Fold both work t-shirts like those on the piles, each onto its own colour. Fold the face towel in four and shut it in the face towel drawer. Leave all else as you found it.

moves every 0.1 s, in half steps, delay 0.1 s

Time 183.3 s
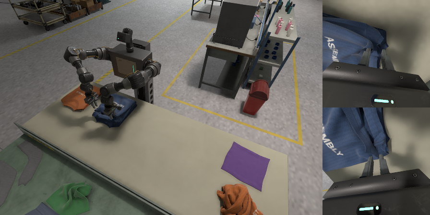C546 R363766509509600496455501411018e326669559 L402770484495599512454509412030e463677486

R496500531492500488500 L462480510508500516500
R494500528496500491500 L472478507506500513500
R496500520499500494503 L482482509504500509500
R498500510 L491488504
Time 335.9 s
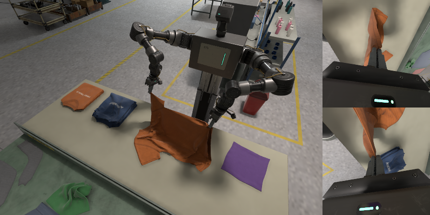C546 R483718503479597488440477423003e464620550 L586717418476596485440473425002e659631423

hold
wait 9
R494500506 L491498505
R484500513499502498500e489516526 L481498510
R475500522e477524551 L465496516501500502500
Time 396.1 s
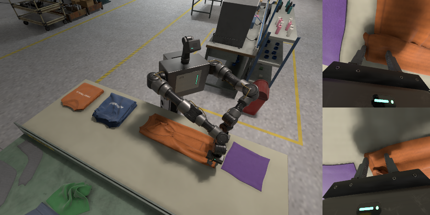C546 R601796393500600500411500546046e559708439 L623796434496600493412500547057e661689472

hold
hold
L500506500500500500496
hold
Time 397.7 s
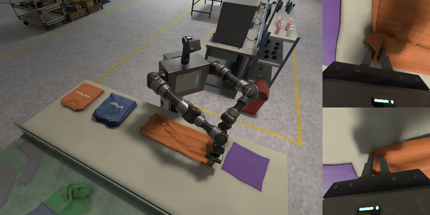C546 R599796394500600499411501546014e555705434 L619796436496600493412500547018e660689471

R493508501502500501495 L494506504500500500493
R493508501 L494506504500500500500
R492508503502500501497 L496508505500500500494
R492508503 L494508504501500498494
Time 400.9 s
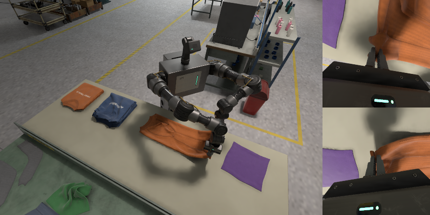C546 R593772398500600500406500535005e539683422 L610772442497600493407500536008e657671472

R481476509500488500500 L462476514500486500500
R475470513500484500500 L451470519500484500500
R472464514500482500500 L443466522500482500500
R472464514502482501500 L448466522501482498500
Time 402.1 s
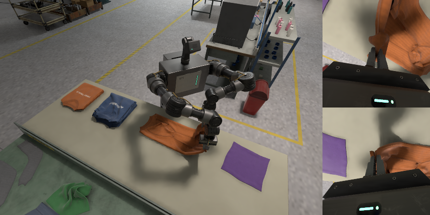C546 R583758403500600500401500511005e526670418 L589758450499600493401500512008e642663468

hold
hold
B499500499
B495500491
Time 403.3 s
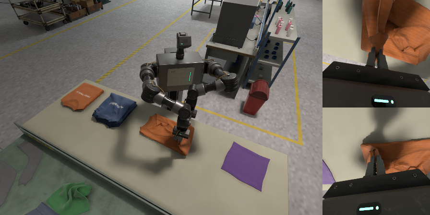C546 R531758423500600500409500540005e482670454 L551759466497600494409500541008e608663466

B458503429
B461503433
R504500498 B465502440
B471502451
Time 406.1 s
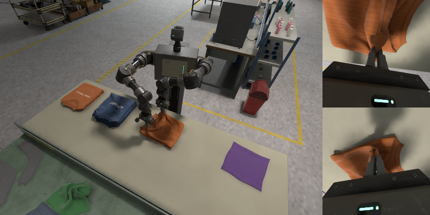C546 R481770458506600496418507557005e439677503 L510770497502599489418508557008e556672481

R502498500
hold
hold
L498498500
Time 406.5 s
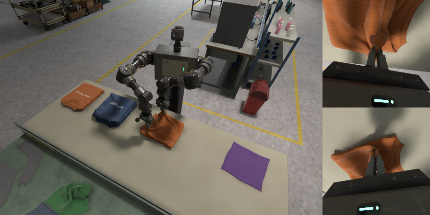C546 R481769458506600496418507557005e439677503 L510770497502599489418508557008e556672481

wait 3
L500500500
hold
R502500500 L502500500 B500500498
R504500497 L504500499500498500500 B500500496
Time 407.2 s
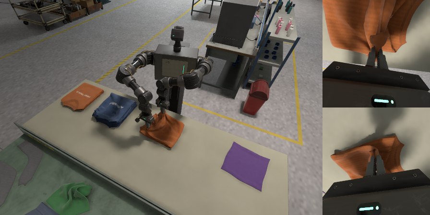C546 R481769458506600496418507557005e439677503 L510770497502599489418508557008e556672481

R505500497500498500500 L504500499 B500500494
R507500496 L506500499 B500500492
R511500495500498500500 L508500498498498500500 B500500489
R513498495500498500500 L512498497498496500500 B500500487
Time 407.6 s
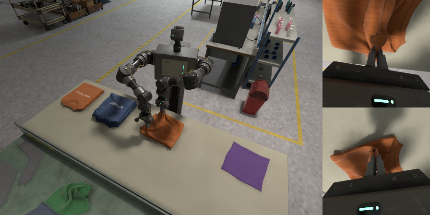C546 R480770459506600497419507558005e438677504 L509770497502599489419508558008e555672480

R519498492500496500500 L514498497500496500500 B500500485
R524500490500496500500 L515500494500496500500 B500500484
R528500489500494500500 L519500493500494500500 B500500482
R530500488500494500500 L523500494499494498500 B500500480
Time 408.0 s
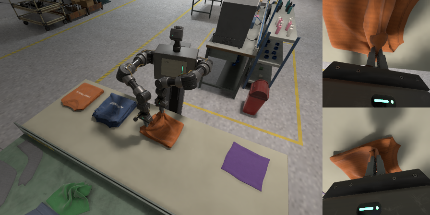C546 R478770460506600497420507559005e439677507 L507770497501599488420508559008e552672478

R533498484500494500500 L525500493499492498500 B500500479
R537500483499492498500 L525500492500492500500 B500500478
R540500481497492499500 L529500491500492500500 B500500478
R542500481498492501500 L530498490500492500500 B500500477
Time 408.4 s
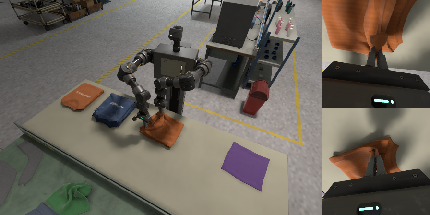C546 R476770461506600496420507560005e440678511 L506770498502599488420508560008e548671475

R544498480500492500500 L533500490500492500500 B500500476
R543498479500490500500 L533500490500490500500 B500500476
R544500480500490500500 L532500489502490499500e523494488 B500500476
R546500481500490500500 L532498489502490499500 B500500476
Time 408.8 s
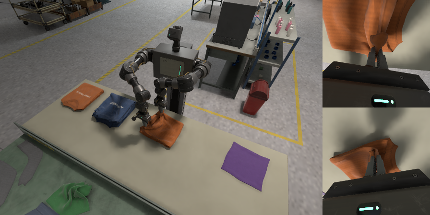C546 R475769461506600497421507560005e444679515 L506770498501599489421508560008e545671472

R546500480500492500500 L533498490500490500500 B500500477
R547500478498492501500 L533500489499490498500 B500500478
R545500478498492501500 L532500489499492498500 B500500479
R544500480500490500500 L530500489500492500500 B500500480
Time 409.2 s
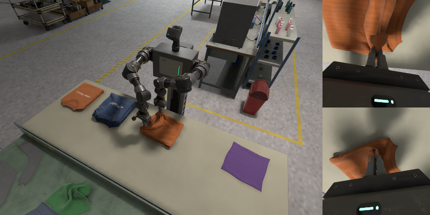C546 R475769461506600496421507561005e449680518 L506770498502599489421508560008e541670469

R542500480500490500500 L531500490500492500500 B500500481
R540500481500492500500 L529500491500492500500 B500500483
R536500482500494500500 L527500491500492500500 B500500485
R535498484500494500500 L524500493500492500500 B500500486
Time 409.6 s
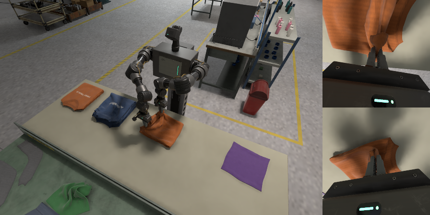C546 R476770460506600497420507560005e455681520 L507770498501599489420508560008e539670466

R531498486498494501500 L522500494500494500500 B500500488
R528500488497494499500 L519500493500494500500 B500500491
R524500490499494498500 L517500494 B500500493
R520500490 L514500496499496498500 B500500495
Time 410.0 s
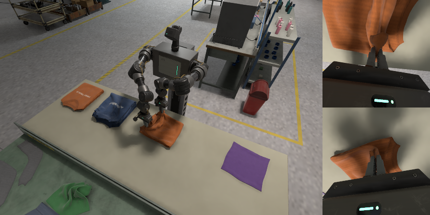C546 R478770460506600496419507559005e459682521 L508770497501599489420508559008e539671464

R515498493500498500500 L511500498499496498500
R511500495500498500500 L508498497
R508500497 L508498497500498500500
R508500497500498500500
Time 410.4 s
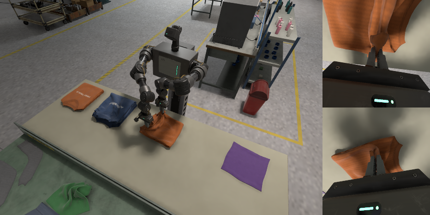C546 R480770459506600496419507558005e463683520 L509770497502599488419508557008e539670464

hold
hold
L500500500
hold
hold
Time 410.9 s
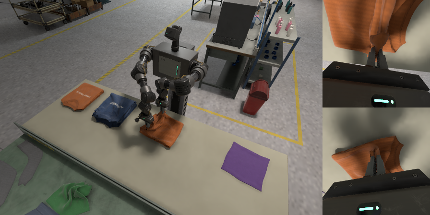C546 R481769458506600497418507557005e464683520 L510770497502599488418508557008e539670463

R500500500
R495508503497498495500 L495506503497498495500
R490516506494496490500 L490514506494496490500e456494528
R481526512491496482500 L480524510491494482500e430494550
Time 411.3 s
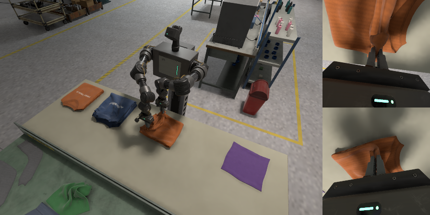C546 R480771459509599495418510556005e459683521 L509771497505599487418512556008e535670466

R476532515488494477500 L474530512488492477500e417506560
R477538512486494474500 L474536514488492477500e418526562
R479538508486496474500 L476538515488494477500e422536564
R483540506487498475500 L481540512488496477500
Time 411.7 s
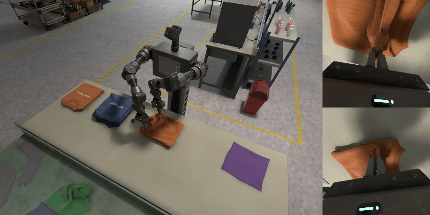C546 R475778461525596487419528551005e440690526 L504778500522595479418529550007e520674478

R485540507488500477500 L483540511488498477500
R485544510488500477500 L482542509489500479500
R485542510489500479500 L482542509490500480500
R487534506491500482500 L487536509490500485500
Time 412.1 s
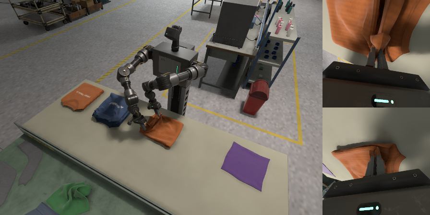C546 R472787463539590479424544548005e428700533 L500787502536589473424545546007e508684490

R492526503494500487500 L492526505492500488500
R497514502 L497514502
hold
hold
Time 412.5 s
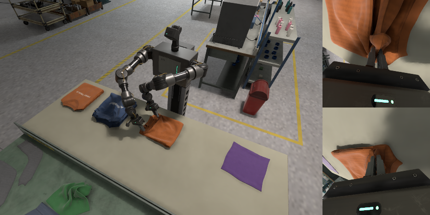C546 R471790464544587477427550547005e425704535 L499790502541586470426551545007e504688496

hold
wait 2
R500500500500500500515 L500500500500500500505
R498500501500500500513 L498500501500500500510
R497500502 L497500502
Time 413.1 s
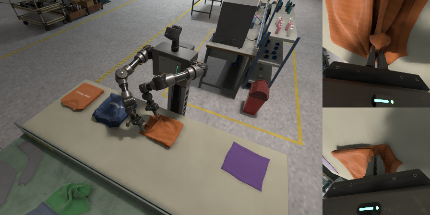C546 R471790464544587477427550547011e425704535 L499790502541586470426550545015e504688496

R495500503500500500508 L497500502500500500509
Le501504497
R497498502 L497500499500498500497
hold
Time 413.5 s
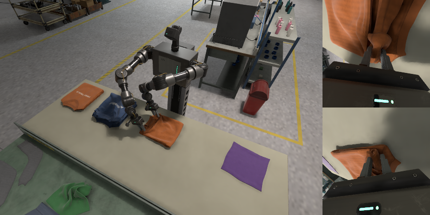C546 R470790464544587477427550547026e424704536 L498790503541586470426550545026e504689496

hold
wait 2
R500500500
hold
L500498500500502500505
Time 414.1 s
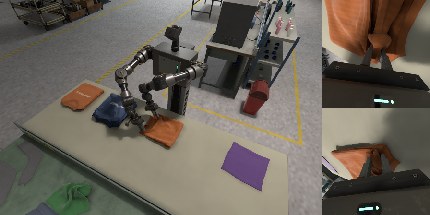C546 R470790464544587477427550547026e424703536 L498790503541586470426550544023e504689496

hold
hold
L501500502500500500496
hold
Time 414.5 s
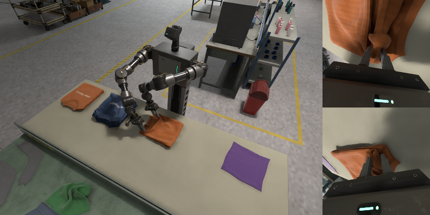C546 R470790464544587477427550547026e424703536 L498790503541586470426550545024e504689496

hold
R495498503 L494500502501500502500
R487496509502500503503 L485498507500500504505e500504500
R477490512504500509500 L474492512504500509500
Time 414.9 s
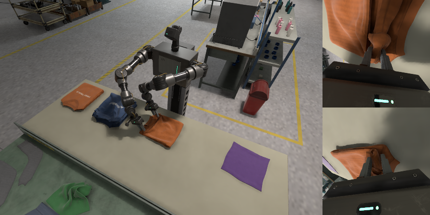C546 R469790465544587478426549547026e424703536 L497790503539587470426549545024e504689496

R471486514507500515508 L468486516507500515510
R476478511511500521500 L471476514511500521500
R485470507514498529504 L481470507516502528504
R497464502516498532500 L491464501516502532500
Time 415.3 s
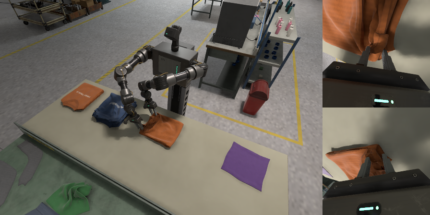C546 R464786467531594484421535550038e426695534 L491786506527593477420535549038e508684490

R503462501517500534500 L496462500516502532500
R504466500517500530500 L498466504514500529500
R502472499512500523500 L496474505512500523500
R500484500507500515500 L496484505509500513500
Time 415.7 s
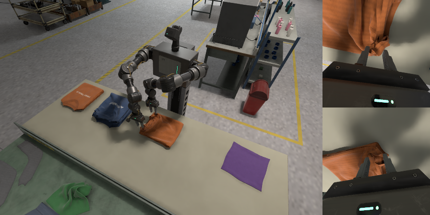C546 R465779467512599494416513552038e439687527 L491779506507599486415514552038e519678478

R500492500502500506505 L496492500503500505505
hold
hold
R500500500500500500497 L501500502500500500497
